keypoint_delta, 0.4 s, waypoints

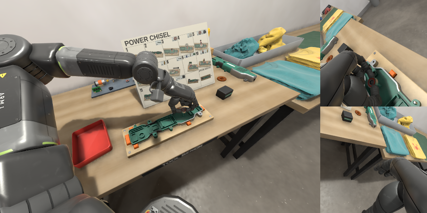R 409 172 -35, 0 100 0, 23 0 97, 96, tips 15 -12 123, 21 106 124, 4 106 125, -13 107 122, -28 104 102. L 61 327 281, 4 100 -2, -99 4 -11, 7, tips 17 -31 107, 18 -61 108, 6 -45 63, -11 -43 56, -22 -42 51. Base. Head 29 35. Camera 376, -7 71 70, 100 10 0

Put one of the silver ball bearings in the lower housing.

R500500500 L499507501507501500493501499t501497498i501506497m500500500r500500500l500500500 B500500500
